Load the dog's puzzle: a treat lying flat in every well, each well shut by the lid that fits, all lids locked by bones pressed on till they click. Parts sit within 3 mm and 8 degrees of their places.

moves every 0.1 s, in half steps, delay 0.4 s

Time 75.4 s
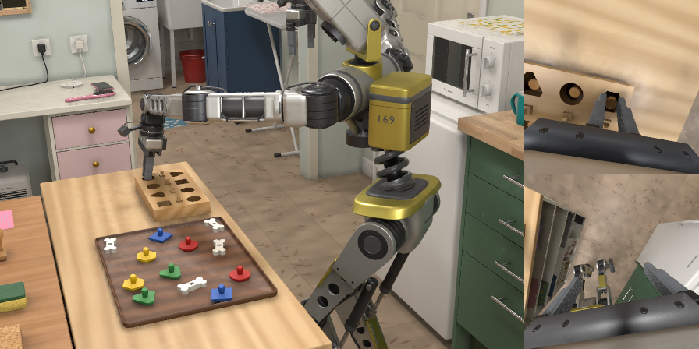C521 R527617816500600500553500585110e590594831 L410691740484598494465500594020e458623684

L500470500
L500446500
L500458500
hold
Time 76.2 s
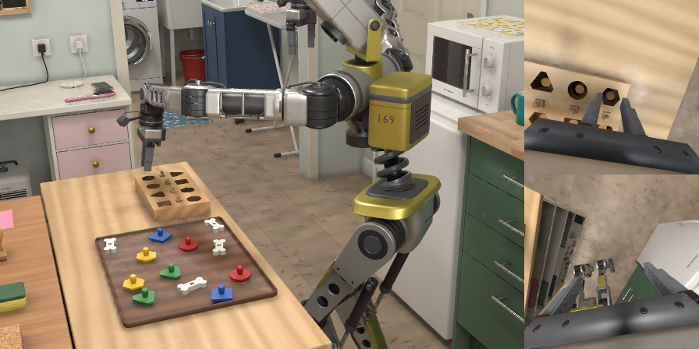C521 R527617816500600500553500585110e590594831 L410683740484598494465500594033e457619682

L523500407501500494506e497484396
L527500393502500492500
L529500386502500492515
L530498382502500492500
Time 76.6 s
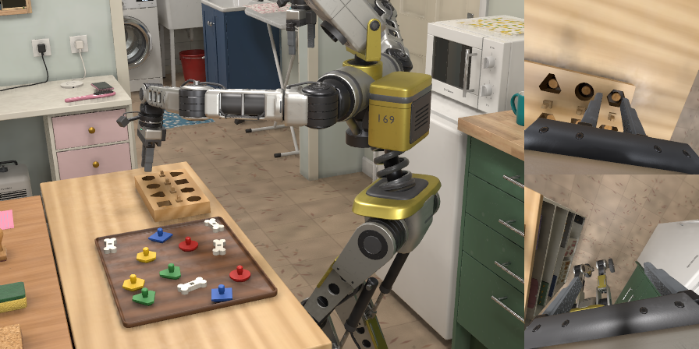C521 R527617816500600500553500585110e590594831 L411683735484599494465500594033e456618676

L530500380500500492485
L530500382500500492500
L530502382502500492500
L530504382502500492500
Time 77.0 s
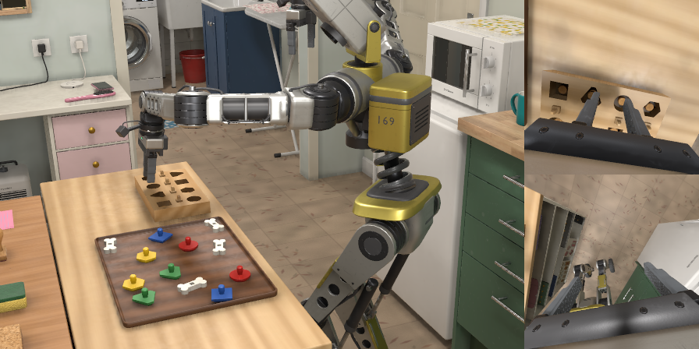C521 R527617816500600500553500585110e589594831 L417683713488599496465499594044e457616652

L529510384502500492500
L528526389502500492500
L525542399502500492500
L520534419
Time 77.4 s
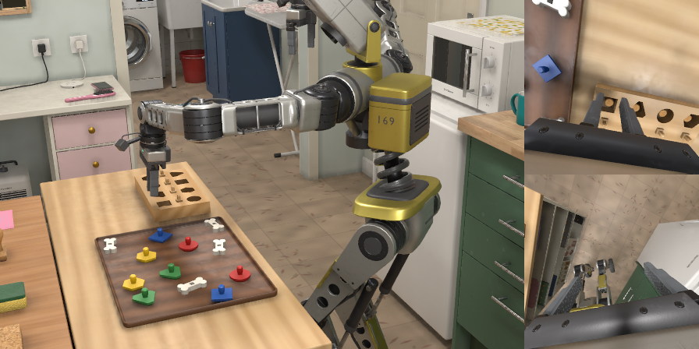C521 R527617816500600500553500585110e589594831 L423683687493600498465500594029e466617628

L515518442501500496500
L507506471
L502502490
hold
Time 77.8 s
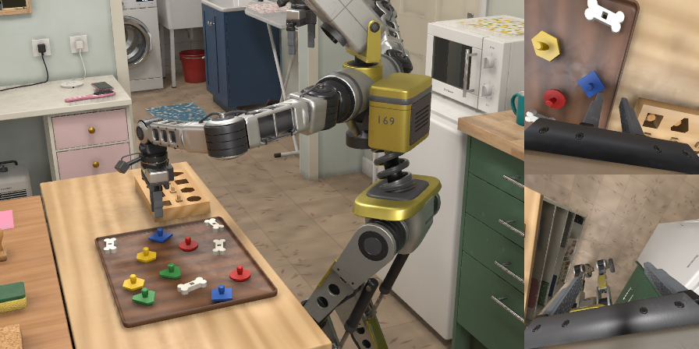C521 R527617816500600500553500585110e589594831 L429687665498600499465500594029e479621612

hold
L500514500
L500526498
L500526498
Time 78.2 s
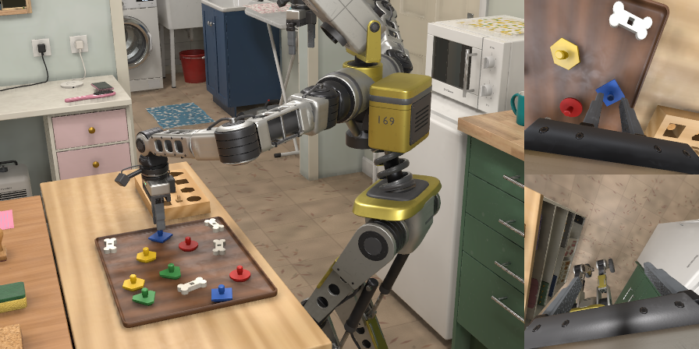C521 R527617816500600500553500585110e589594831 L431690655500600500465500594029e484621608

L500516500
L500508500
hold
hold
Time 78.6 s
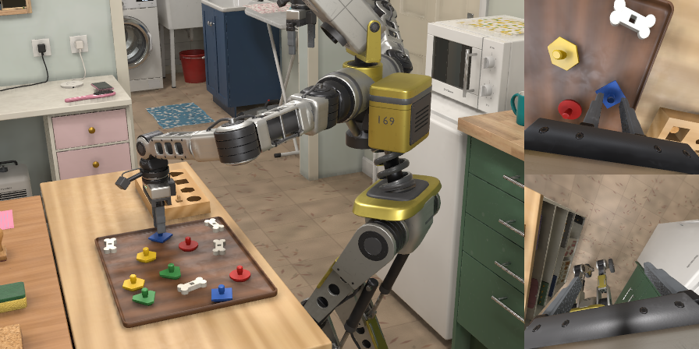C521 R527617816500600500553500585110e589594831 L431693655500600500465500594029e484622608

hold
L500500500500500500471
hold
hold
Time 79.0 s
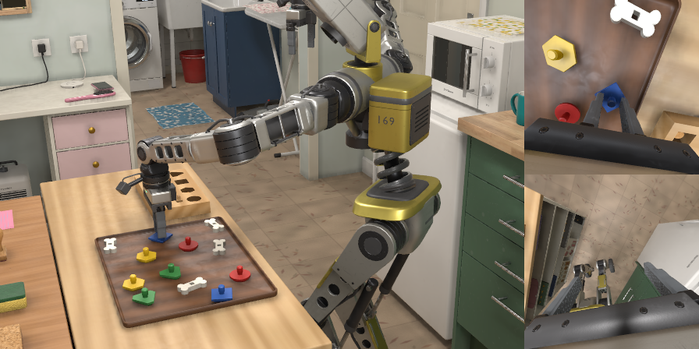C521 R527617816500600500553500585110e589594831 L432696655500600500465500594029e484622608

hold
L500484500
L500454500
L499444514500506500500
L499460539500520500500e482488516
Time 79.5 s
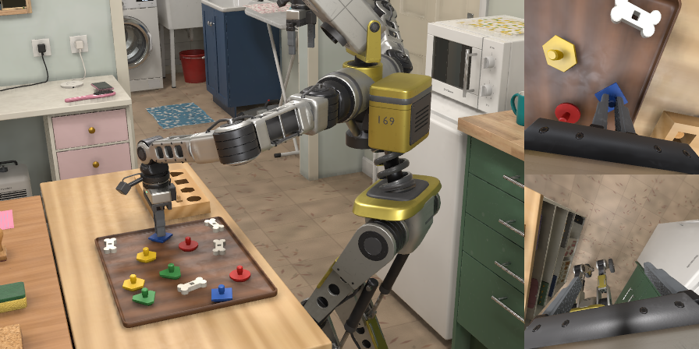C521 R527617816500600500553500585110e589594831 L432696655500600500465500594012e484622608

L495470569498538500500e461486533
L493466595498554500500e448484551
L493472610500564500500e441484563
L492488613500566500500
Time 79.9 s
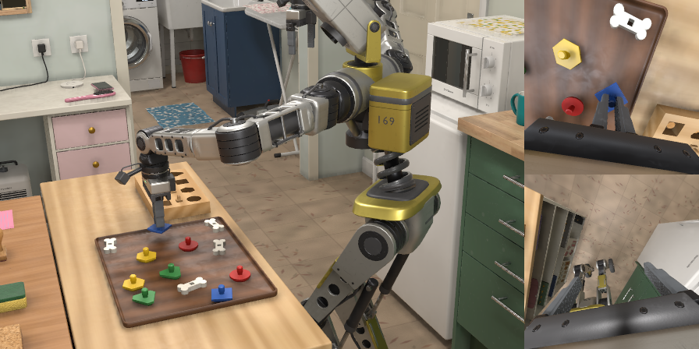C521 R527617816500600500553500585110e589594831 L431689655500600500466500594012e484621608

L493502601502558500500
L495508579502544500500
L498506549502528500500
L499502522500512500500
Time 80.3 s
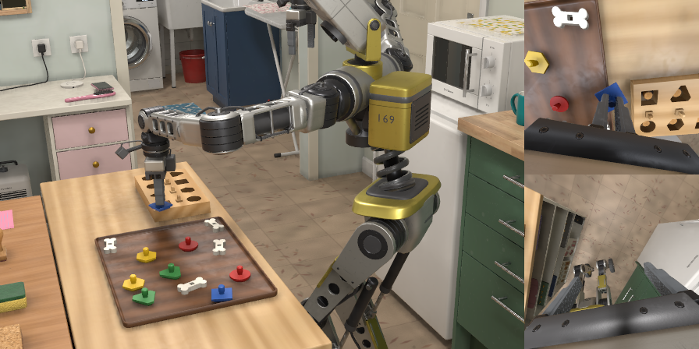C521 R527617816500600500553500585110e590594831 L430682671500600499498501600012e474618618

hold
hold
L500500498
hold
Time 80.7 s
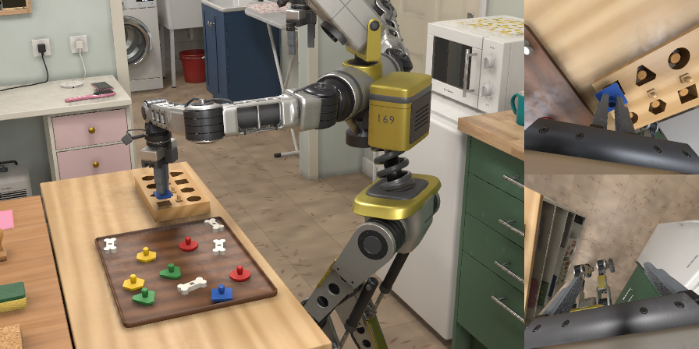C521 R527617816500600500553500585110e590594831 L429682692500600500538500593012e465617630

L500502500
L500518498
L500532498
L500530498
L500520500
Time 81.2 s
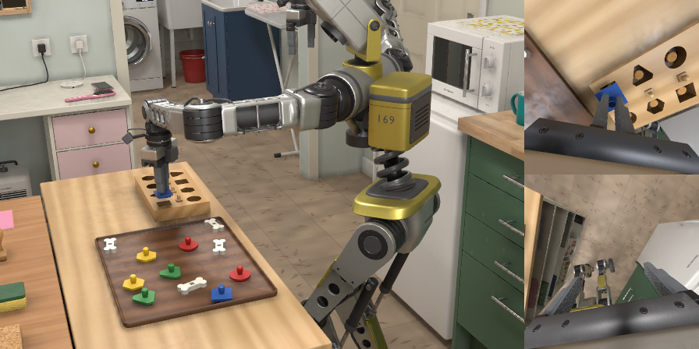C521 R527617816500600500553500585110e590594831 L429682693500600499539501592012e465617631

L500514500
L500510500
hold
hold
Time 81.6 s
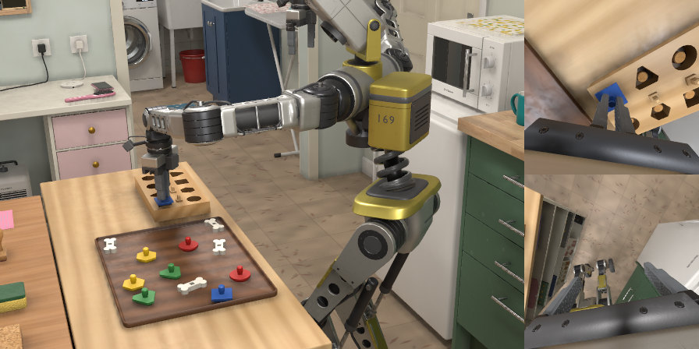C521 R527617816500600500553500585110e590594831 L429688692500600499539501592012e464618631

L500502500500500500517
hold
hold
hold
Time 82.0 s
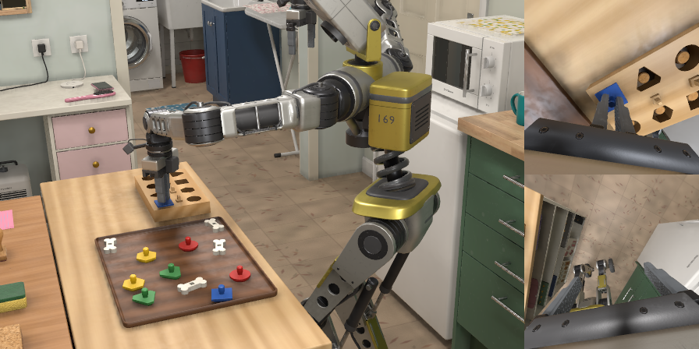C521 R527617816500600500553500585110e590594831 L429689692500600500539500592012e464619631

L502488500
L500468500
L505464487
L515480465
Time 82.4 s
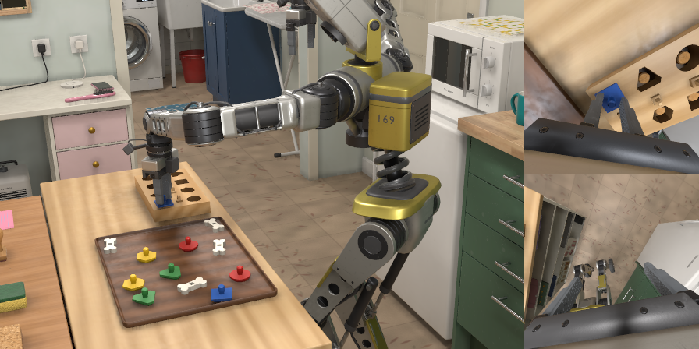C521 R527617816500600500553500585110e590594831 L429689692500600500538500592029e464619631

L527494435
L537496408
L546502390
L551516379
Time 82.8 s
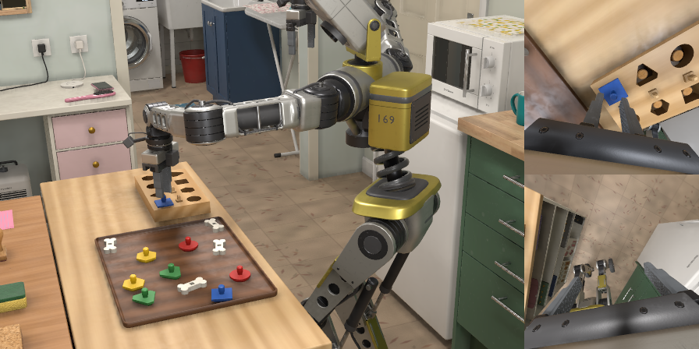C521 R527617816500600500553500585110e590594831 L430684690500600500539500592029e465618630

L552526377
L548528382
L542524399e593512451
L534518424e572516469
